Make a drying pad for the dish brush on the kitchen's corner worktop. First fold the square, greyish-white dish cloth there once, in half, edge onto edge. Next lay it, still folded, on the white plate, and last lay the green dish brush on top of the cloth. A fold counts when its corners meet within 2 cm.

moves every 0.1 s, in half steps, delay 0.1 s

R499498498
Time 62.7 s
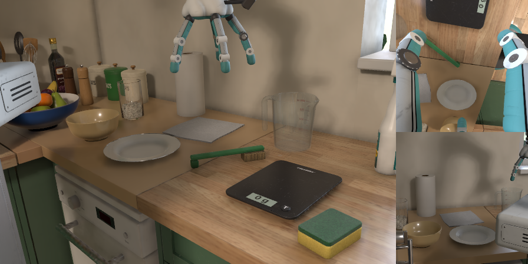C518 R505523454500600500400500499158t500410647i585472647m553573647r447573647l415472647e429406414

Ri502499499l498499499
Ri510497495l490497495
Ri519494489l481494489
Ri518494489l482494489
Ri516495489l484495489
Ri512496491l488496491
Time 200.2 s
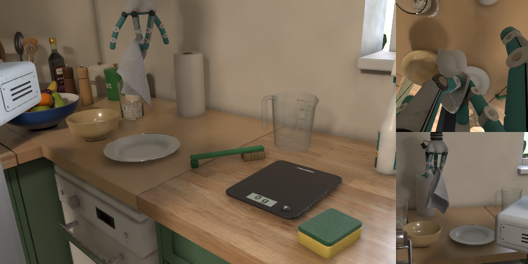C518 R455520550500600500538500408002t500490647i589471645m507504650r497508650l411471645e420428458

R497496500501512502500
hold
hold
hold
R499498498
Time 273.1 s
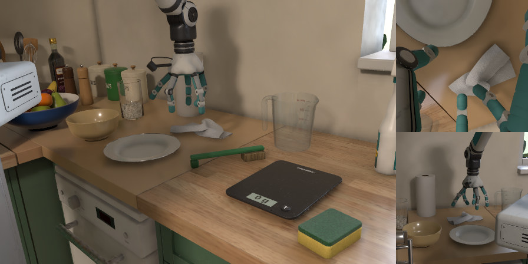C518 R489563521500600500564500577064t500433647i612464629m515521647r485521647l422475650e441437456

R501504512500502500500l481494491
R504512527498504501500l483494491
R509524550498506501500l485495490
R511534571498508501500l487496490
R514540581497508502500l488496490
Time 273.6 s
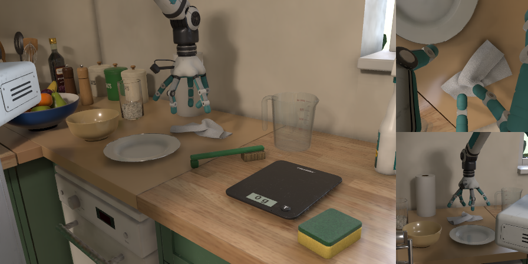C518 R491568531499600498567502574064t500432647i612464629m515521647r485521647l397467637e443449462

R515540580497508502500
R513540570498508501500
R510538559501506502500
R507536537503504500500
R503536518502502499500
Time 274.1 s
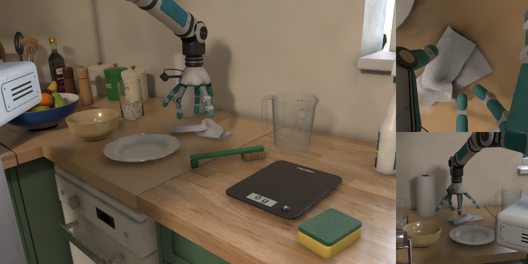C518 R494579549496600496571506570064t500432647i612464629m515521647r485521647l389464630e445478471

R499532506
R497530500
R499526498
R499522498
R498514497
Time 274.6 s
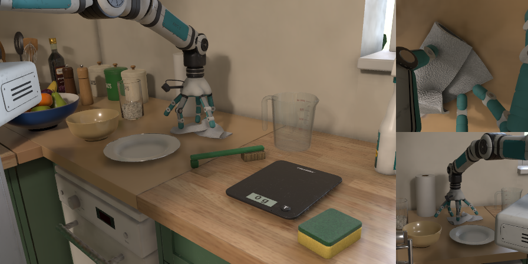C518 R494587549497600496571505570064t500432647i612464629m515521647r485521647l389464630e445487472

hold
hold
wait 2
Rt500506500
Rt500525500
hold
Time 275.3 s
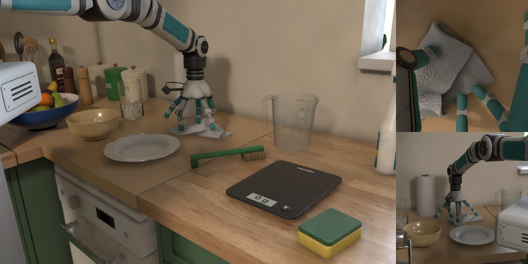C518 R494588549497600497571505570059t500440647i612464629m515521647r485521647l389464630e445487472

hold
hold
hold
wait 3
Rt500476500
Rt500474500
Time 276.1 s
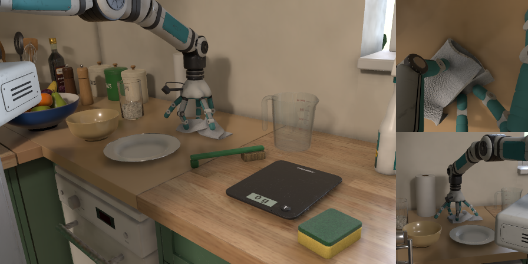C518 R494588549497600496571505570051t500453647i612464629m515521647r485521647l389464630e445487472

hold
Rt500491499
hold
hold
hold
